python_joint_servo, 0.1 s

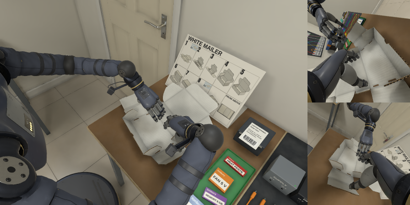R joints 37 36 -17 94 85 -94 -52, 517 -205 954, 1 14 -99, 13 98 14, 86, tips 15 -3 125, 21 97 126, 4 100 125, -13 100 121, -28 100 105. L joints 52 23 -59 95 63 -63 -36, 537 -18 895, 28 -2 -96, -4 100 -3, 83, tips 15 2 125, 21 -96 125, 4 -96 125, -13 -96 122, -28 -96 107. Torso joints 703. Base. Camera 244 -478 1569, 37 55 -75, 83 -55 1
right.servo_j([0.639, 0.622, -0.301, 1.642, 1.482, -1.637, -0.912])
right.gripper.move(0.086)
right.move_thumb(0.015, -0.003, 0.125)
right.move_index(0.021, 0.097, 0.126)
right.move_middle(0.004, 0.100, 0.125)
right.move_ring(-0.013, 0.100, 0.121)
right.move_little(-0.028, 0.100, 0.105)
left.servo_j([0.900, 0.405, -1.034, 1.665, 1.096, -1.106, -0.625])
left.gripper.move(0.083)
left.move_thumb(0.015, 0.002, 0.125)
left.move_index(0.021, -0.096, 0.125)
left.move_middle(0.004, -0.096, 0.125)
left.move_ring(-0.013, -0.096, 0.122)
left.move_little(-0.028, -0.096, 0.107)
torso.move(0.703)
base.move(0.000, 0.000, 0.000)

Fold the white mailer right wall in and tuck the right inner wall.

right.servo_j([0.639, 0.621, -0.313, 1.658, 1.461, -1.630, -0.910])
right.gripper.move(0.093)
right.move_thumb(0.015, -0.007, 0.124)
right.move_index(0.021, 0.101, 0.126)
right.move_middle(0.004, 0.102, 0.125)
right.move_ring(-0.013, 0.101, 0.121)
right.move_little(-0.028, 0.101, 0.104)
left.servo_j([0.919, 0.411, -1.006, 1.671, 1.083, -1.175, -0.463])
left.gripper.move(0.090)
left.move_thumb(0.015, 0.007, 0.125)
left.move_index(0.021, -0.100, 0.125)
left.move_middle(0.004, -0.100, 0.125)
left.move_ring(-0.013, -0.101, 0.122)
left.move_little(-0.028, -0.100, 0.105)
